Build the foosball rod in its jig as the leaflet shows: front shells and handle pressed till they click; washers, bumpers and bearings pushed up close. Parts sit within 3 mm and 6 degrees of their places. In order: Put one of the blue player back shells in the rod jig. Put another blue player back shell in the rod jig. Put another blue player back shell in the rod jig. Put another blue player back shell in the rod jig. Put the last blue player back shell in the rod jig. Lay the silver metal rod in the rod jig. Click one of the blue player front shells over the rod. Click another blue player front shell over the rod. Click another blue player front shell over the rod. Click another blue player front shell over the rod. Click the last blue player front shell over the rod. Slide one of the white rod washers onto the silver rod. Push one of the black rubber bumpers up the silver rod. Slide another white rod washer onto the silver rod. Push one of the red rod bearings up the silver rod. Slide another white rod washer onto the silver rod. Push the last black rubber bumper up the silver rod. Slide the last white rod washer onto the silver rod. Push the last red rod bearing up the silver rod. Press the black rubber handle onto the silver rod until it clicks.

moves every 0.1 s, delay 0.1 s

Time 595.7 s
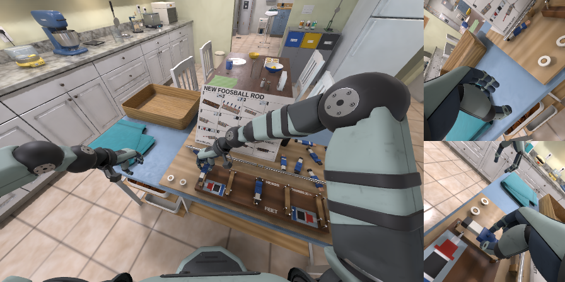C548 R495628323493598481405500532010t513524604i513555605m506538553r492536547e555533289 L427622321500600500468500405038t512486604i518435605m503435605r490435602e379556244

hold
R501500499501500500500
R501502499502500501500
R501505498504500502500
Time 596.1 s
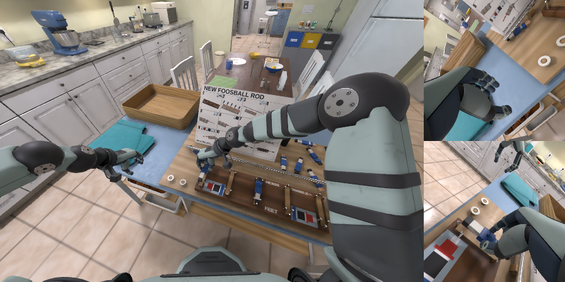C548 R495629323493598482405499532010t514524604i512556605m506538553r492536547e555533289 L427622321500600500468500405038t512486604i518435605m503435605r490435602e379556244

R501507498
R500507498
R500507498500500501500
R500507498498500501500
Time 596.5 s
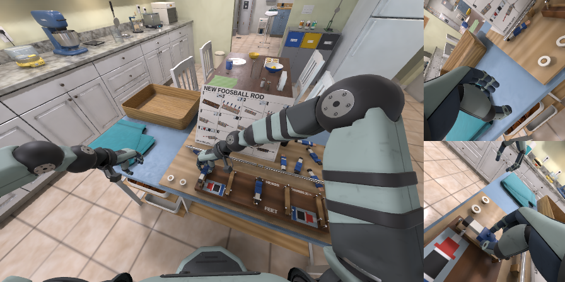C548 R494632323491598485405497532010t514524604i512556605m506538553r492536547e555535290 L427622321500600500468500405038t512486604i518435605m503435605r490435602e379556244

R502509499496500501500
R502510499496500502500
R501507499497500501500
R501502499
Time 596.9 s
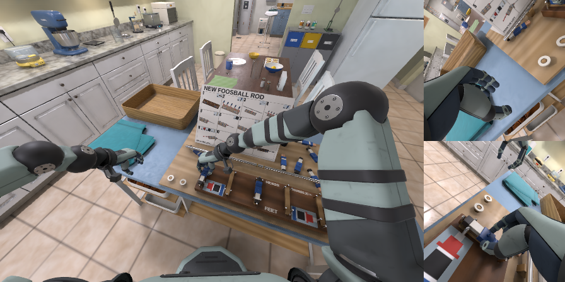C548 R494636323489597480405496532009t514524604i512556605m506538553r492536547e556539293 L427622321500600500468500405038t512486604i518435605m503435605r490435602e379556244

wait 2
Rt501511497i502489497
R501500499t500504499i500496499
Rt500499500i500501500
R501501499
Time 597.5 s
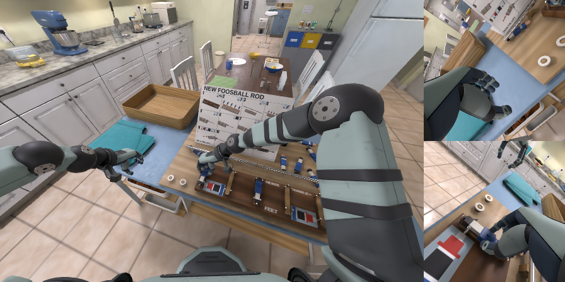C548 R494635323490597479405497532010t514524604i512556605m506538553r492536547e556539293 L427622321500600500468500405038t512486604i518435605m503435605r490435602e379556245

Rt500499500i500501500
R501499499t500499500
R501495499t500497500i500502500
R502491499500501501500t500494500i500505500m500499502r500499502
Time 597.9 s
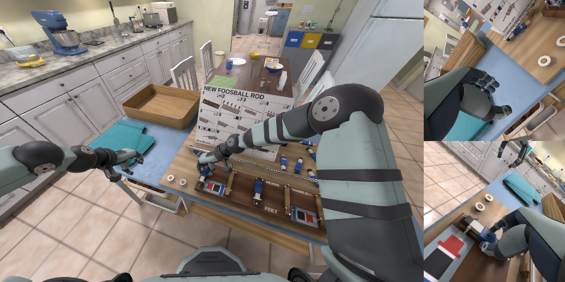C548 R494635323490597479405497532013t513522604i512558605m506538553r492536547e556538293 L427622321500600500468500405038t512486604i518435605m503435605r490435602e379556244

R510486501500505501500m500499505r500499504
R520481503500511500500t499496500i500503500m500498506r500498505
R536479506500519499500m500499506r500499505
R550480509500527499500m500500505r500499504
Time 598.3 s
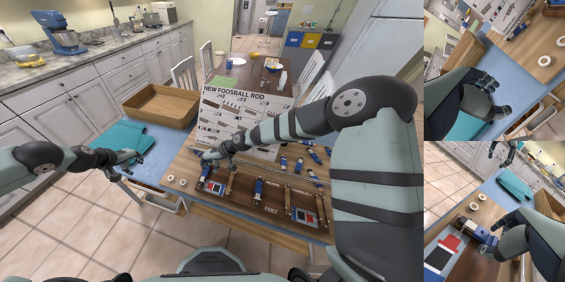C548 R503628324487597481412497547020t513517604i512563605m506536559r492534552e563532287 L427622321500600500468500405038t512486604i518435605m503435605r490435602e379556244

R560483511500532500500r500500503
R565487513499535500500r500500502e538485473
R567490513499537500500
R567492513499537500500
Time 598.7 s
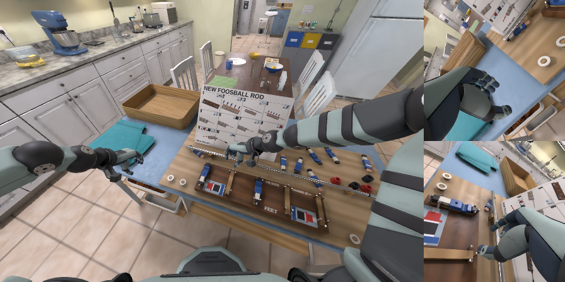C548 R525623330479597488440497580020t513516604i512563605m506537562r492534555e574526279 L427622321500600500468500405038t512486604i518435605m503435605r490435602e379556245

R568494513500537499500
R567496513500537499500
R567498513499538499500
R567500513499538500500
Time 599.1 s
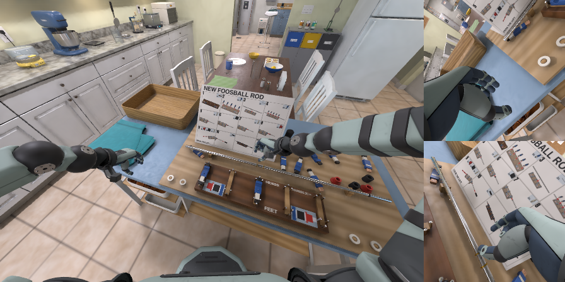C548 R557621336475597501498498600020t513516604i512563605m506537562r492534555e584522267 L427622321500600500468500405038t512486604i518435605m503435605r490435602e379556245

R568502513500538500500
R567505513500537500500
R566507513500537500500
R566509513500538499500
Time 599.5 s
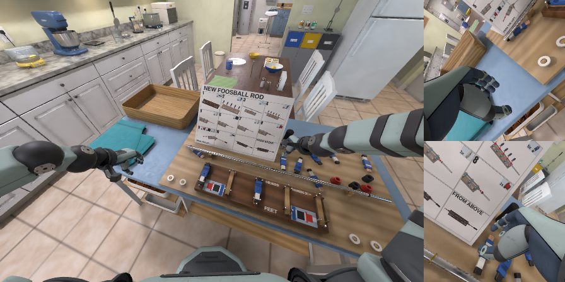C548 R582622342478597512545499589020t513516604i512563605m506537562r492534555e586522267 L427622321500600500468500405038t512486604i518435605m503435605r490435602e379556245

R565511513500537499500
R564513513500537500500
R562516512500536500500
R558518512500533500500
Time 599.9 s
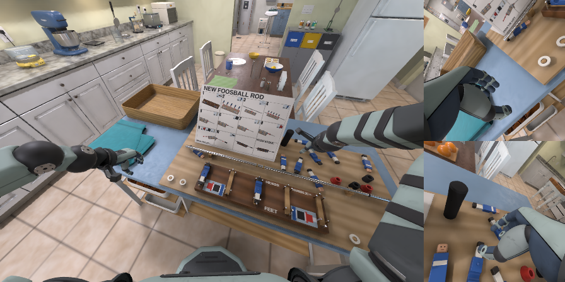C548 R610627348487597522585500552020t513516604i512563605m506537562r492534555e585528276 L427622321500600500468500405038t512486604i518435605m503435605r490435602e379556245

R548520510500527500500
R536520506500521500500
R521516503501513500500
R509510501501506500500
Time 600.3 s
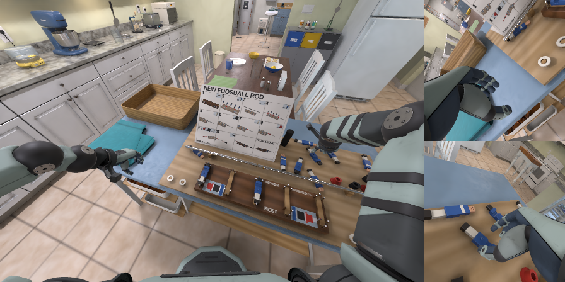C548 R629636352495597526599500517020t513516604i512563605m506537562r492534555e586543287 L427622321500600500468500405038t512486604i518435605m503435605r490435602e379556244

hold
R500501499
hold
R500500499
hold
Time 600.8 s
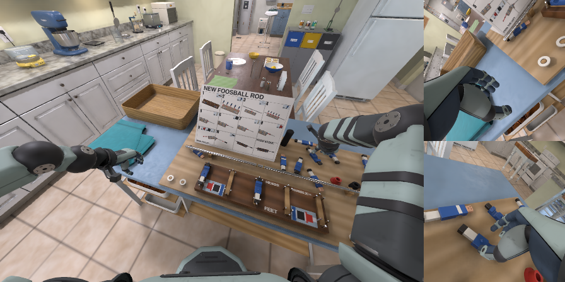C548 R630637352496596526599500515020t513516604i512563605m506537562r492534555e587545288 L427622321500600500468500405038t512486604i518435605m503435605r490435602e379556244

hold
hold
R499499498
hold
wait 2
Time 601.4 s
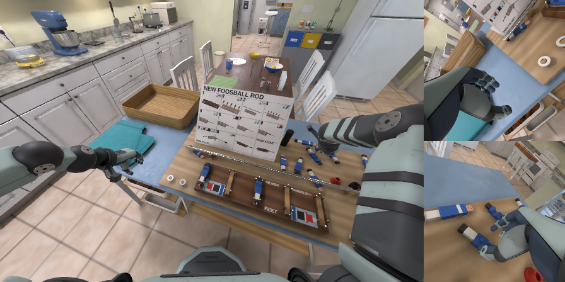C548 R630637352496596526599500515020t513516604i512563605m506537562r492534555e587544288 L427622321500600500468500405038t512486604i518435605m503435605r490435602e379556244

R500503499
R500507499
R500511499
R500514500500500499500t500501500i500499500
R500512499t500504500i500496500
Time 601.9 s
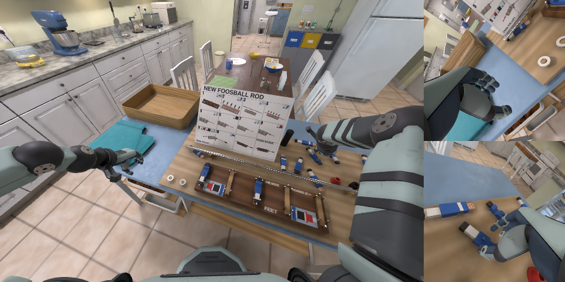C548 R630640352496596526599500515020t513516604i512563605m506537562r492534555e587546289 L427622321500600500468500405038t512486604i518435605m503435605r490435602e379556244

R500507499500500500500t500508500i500492500
R500503499t500510500i501490500
R500502499t500503500i501496500
Rt501508498i502492498m500500498r500500498
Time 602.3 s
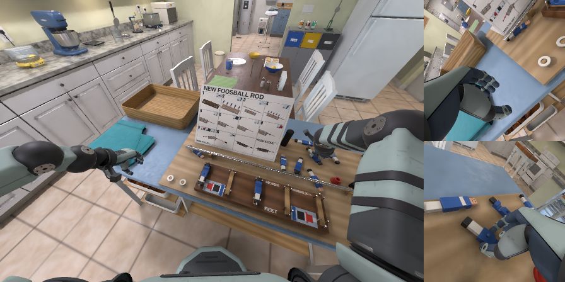C548 R630644352496597526599500515011t513522604i512557605m506537562r492534555e587549290 L427622321500600500468500405038t512486604i518435605m503435605r490435602e379556244

Rt501513496i502487496m500500497
Rt501514496i502487496r500500497
Rt501514496i501486496m500500497
Rt501514496m500500497r500500498
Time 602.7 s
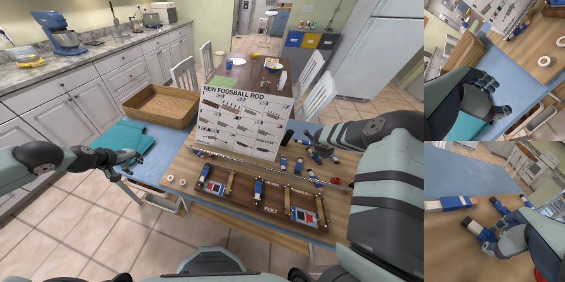C548 R630644352496597526599500515009t513524604i513555605m506537559r492534552e587549290 L427622321500600500468500405038t512486604i518435605m503435605r490435602e379556244

R500496499r500500498
R499492499500499500500m500500497r500500498
R494485497500495500500
R485481494500489500500m500500498r500500498
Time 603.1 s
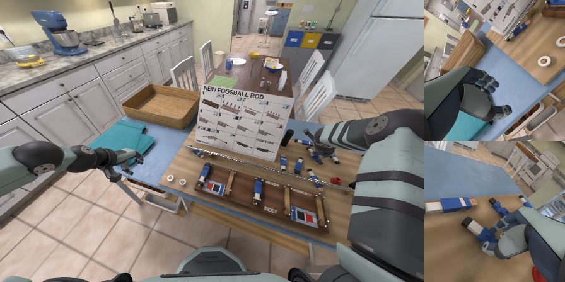C548 R629641351496597525598500518009t513524604i512555605m506537555r492534550e587546288 L427622321500600500468500405038t512486604i518435605m503435605r490435602e379556244

R472479489499480500500m500500498r500501498
R460480485499472500500
R450482482499465500500
R445485480499461500500m500501499r500501499
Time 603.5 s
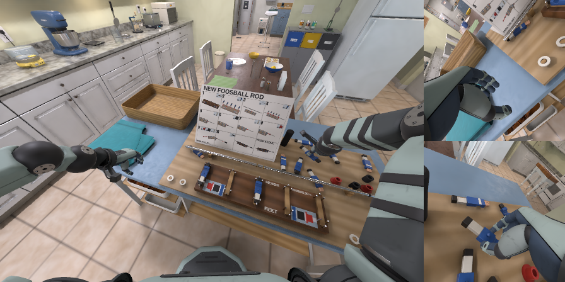C548 R616634347489597522588500548009t513524604i512555605m506537554r492535548e587537282 L427622321500600500468500405038t512486604i518435605m503435605r490435602e379556244

R443487480499459500500
R443489480499458500500e510486475
R442490480499459500500e510490479
R441491480499458500500e507493484
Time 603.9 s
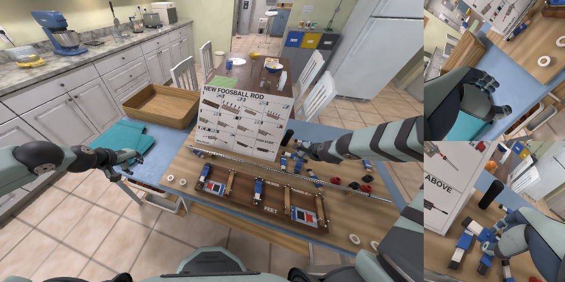C548 R591629339480597511546500589010t513524604i512555605m506538553r492536548e589527271 L427622321500600500468500405038t512486604i518435605m503435605r490435602e379556245

R442492480499458500500e503496491
R442493480500458501500
R441494480500458501500
R441496480500459500500
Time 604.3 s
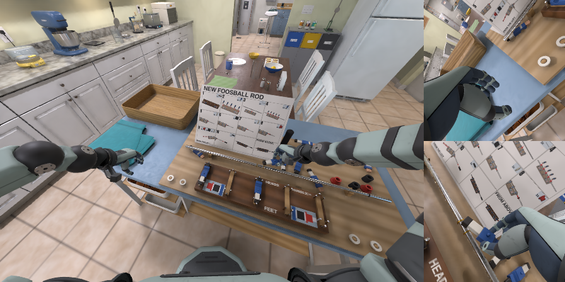C548 R566626330478598497487500599010t513524604i512555605m506538553r492536548e590524265 L427622321500600500468500405038t512486604i518435605m503435605r490435602e379556245

R440497480500459500500
R441498480500459500500
R442499479500459500500
R444501480500461500500
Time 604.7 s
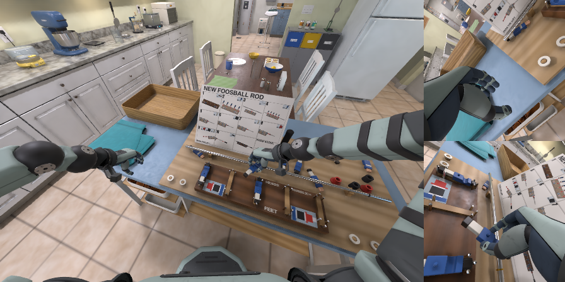C548 R538625320486598485427500568010t513524604i512555605m506538553r492536548e582524273 L427622321500600500468500405038t512486604i518435605m503435605r490435602e379556245

R452504483500467500500
R462507486500473500500
R477507490500483501500
R489506494500492501500
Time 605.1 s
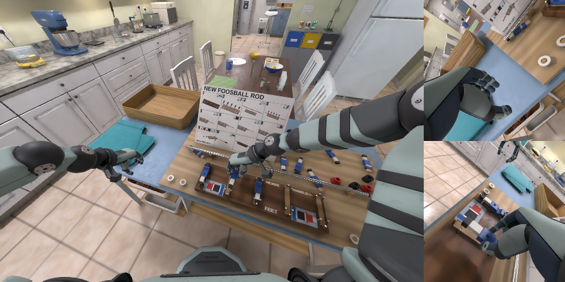C548 R523627315494598481407501536010t513524604i512555605m506538553r492536548e574526279 L427622321500600500468500405038t512486604i518435605m503435605r490435602e379556245

R497503497
R500501499
hold
hold
hold
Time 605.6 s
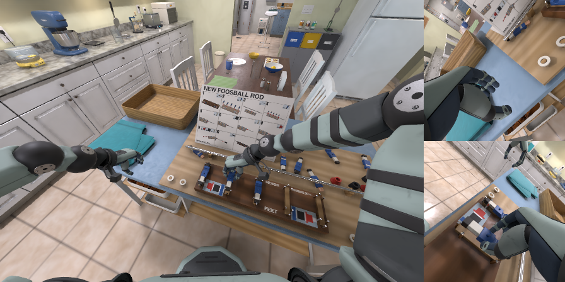C548 R520629314494598481405501533010t513524604i512555605m506538553r492536548e571528282 L427622321500600500468500405038t512486604i518435605m503435605r490435602e379556245

hold
R502500499
R503500500
hold
R501499499
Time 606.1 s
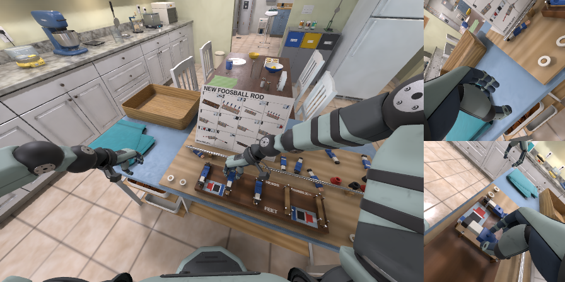C548 R521629314494598481406501533010t513524604i512555605m506538553r492536548e572528282 L427622321500600500468500405038t512486604i518435605m503435605r490435602e379556245

hold
R501499499501499500500
R501501498501499501500
R500503497502499503500
R500505497503499504500
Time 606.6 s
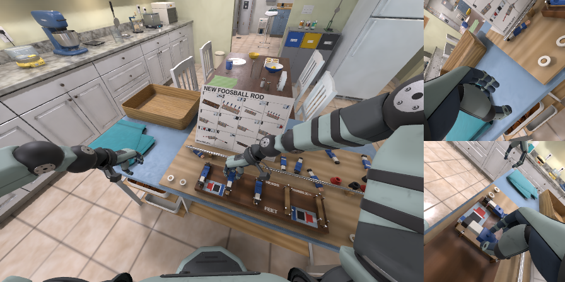C548 R521629314493598482405499532010t513524604i512555605m506538553r492536548e572528282 L427622321500600500468500405038t512486604i518435605m503435605r490435602e379556245

R501507498
R501507499500500501500
R500507498498500501500
R500508498497500501500
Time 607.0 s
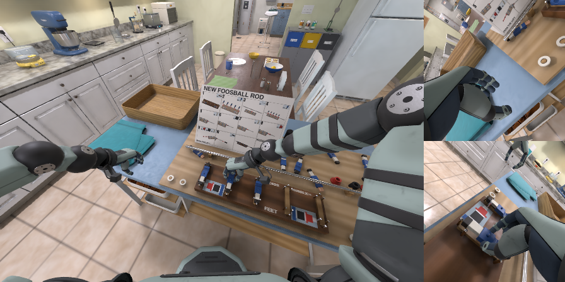C548 R521633314490598483405496531010t513524604i512555605m506538553r492536548e573531284 L427622321500600500468500405038t512486604i518435605m503435605r490435602e379556245

R501510499496500502500
R501509499496500502500
hold
hold
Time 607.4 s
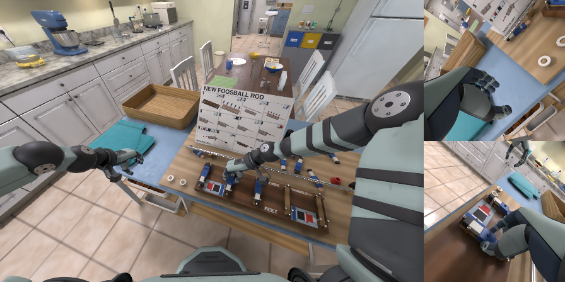C548 R520636314488597478405495531010t513524604i512555605m506538553r492536548e574535287 L427622321500600500468500405038t512486604i518435605m503435605r490435602e379556244

hold
R501501499
Rt501507498i501493498
R501500499t499500500i500500501
Rt500499500i500501500
hold
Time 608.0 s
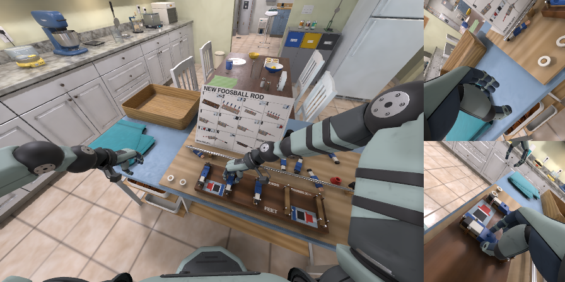C548 R521636314488597478405495531012t513523604i512557606m506538553r492536548e574535287 L427622321500600500468500405038t512486604i518435605m503435605r490435602e379556245

Rt500499500i500500499
Rt500499500i500501500
R501497499t500495500i500505500
R501493499t500494500i500507500m500499504r500499504
R507489500501501499500i500505500m500498506
R516485503503501499500i500502500m499499507r500499505
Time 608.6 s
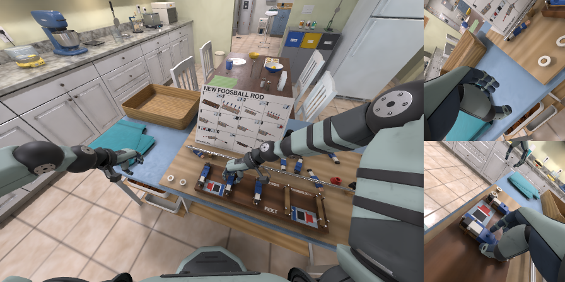C548 R521635314488597478405495531018t513519604i512561605m506538553r492535548e574534286 L427622321500600500468500405038t512486604i518435605m503435605r490435602e379556244

R531483508505503498500m499500505r500499504
R547485512507504497500m500501504r500499504
R559489515509505495500m500500502
R565494517510506495500
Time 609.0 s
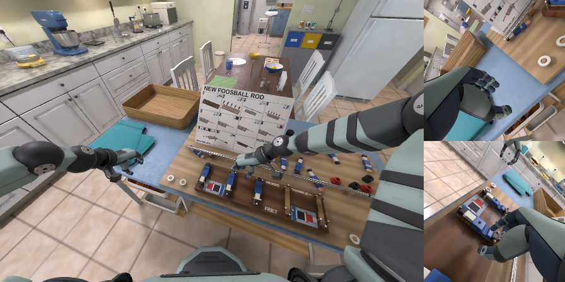C548 R533628317490598485406496535021t512516604i512563605m505536561r492534554e580529279 L427622321500600500468500405038t512486604i518435605m503435605r490435602e379556245

R567497519511507494500m500500501
R568500519511507494500
R568503519510506494500
R568506518510506493500
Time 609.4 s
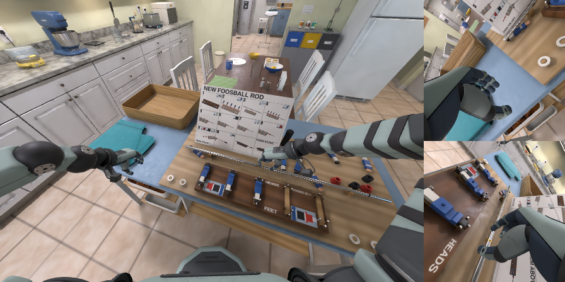C548 R565627327499600503410497544021t513516604i512563605m505536562r492533555e592529270 L427622321500600500468500405038t512486604i518435605m503435605r490435602e379556245

R566508518510507493500
R564511518510507493500
R558514515508506494500
R547516512507505495500
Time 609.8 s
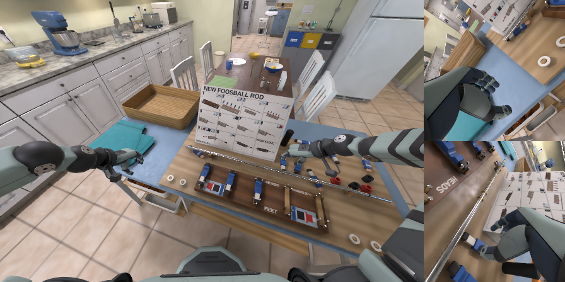C548 R593631335509598517415499552021t513516604i512563605m505537562r492533555e601536270 L427622321500600500468500405038t512486604i518435605m503435605r490435602e379556245

R532516508505503496500
R516513503503502497500
R506507501
hold
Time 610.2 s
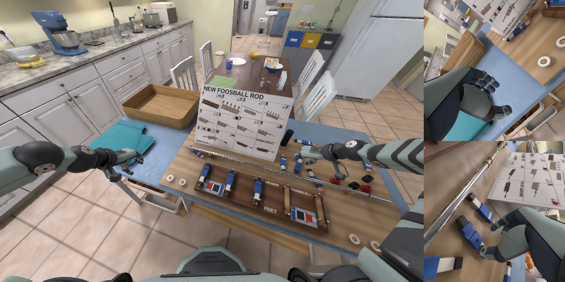C548 R604637338514597522417500555021t513516604i512563605m505537562r492533555e604542271 L427622321500600500468500405038t512486604i518435605m503435605r490435602e379556244

R499500499
hold
hold
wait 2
R498498499
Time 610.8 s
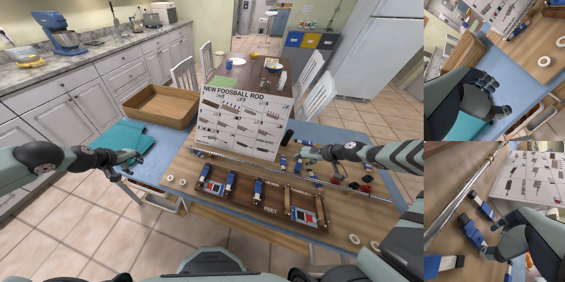C548 R605638338515596522417500556021t513516604i512563605m505537562r492533555e604542271 L427622321500600500468500405038t512486604i518435605m503435605r490435602e379556245

hold
R499499499
hold
hold
R500502498
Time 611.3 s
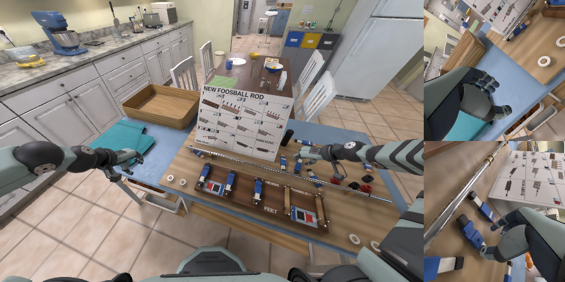C548 R604637338515596522417500556021t513516604i512563605m505537562r492533555e604542271 L427622321500600500468500405038t512486604i518435605m503435605r490435602e379556245

R501506498
R501511498500501500500
R501514498t500501500i500498500
R500512498t500504500i500495500
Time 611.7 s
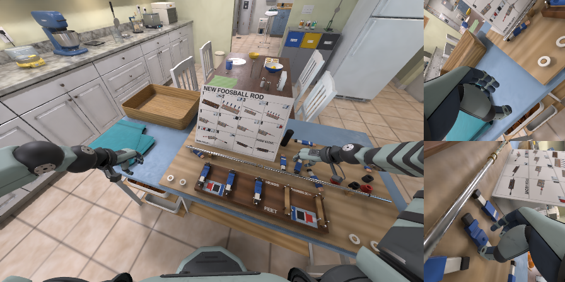C548 R605642338515596522417500556021t513516604i512563605m505537562r492533555e605544272 L427622321500600500468500405038t512486604i518435605m503435605r490435602e379556245

R500508499t500508500i500491500
R500504499t500510500i500494500
R500501499500500500500t500506501i500494500
R500500499t500498500i500498499
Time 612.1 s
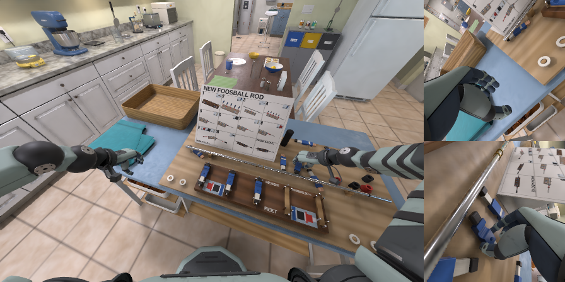C548 R605644338515596522417500556011t512523605i512557606m505537562r492533555e605546273 L427622321500600500468500405038t512486604i518435605m503435605r490435602e379556245

Rt500503499i501492498m500500499r500500499
Rt501510497i502487496m500500497r500500498
Rt502516495i503485495r500500497
R500499499m500500497
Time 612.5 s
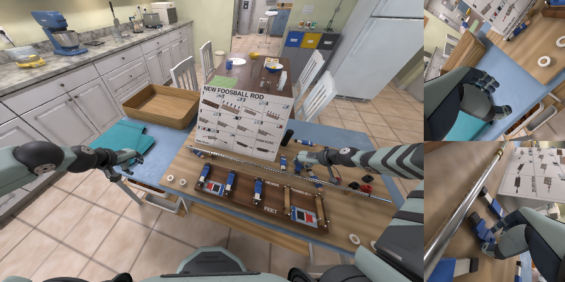C548 R605645338515597522417500556010t512522604i513554605m505537560r492534554e605546273 L427622321500600500468500405038t512486604i518435605m503435605r490435602e379556245

R500496499i502486496m500500497r500500498
R499492498500501500500r500500498
R499486496500504500500m500500497r500500498e499489491
R499481493500510500500i502485495r500500498
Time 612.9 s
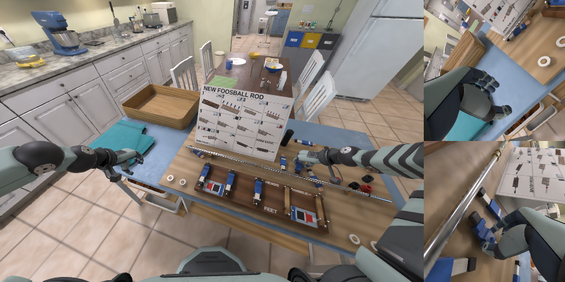C548 R605641337515597521419500558010t513523604i513554605m506537557r492534551e605543271 L427622321500600500468500405038t512486604i518435605m503435605r490435602e379556244

R498480488500518500500
R497481483499526500500m500500498r500500498
R497483479499534500500
R497485477499538500500
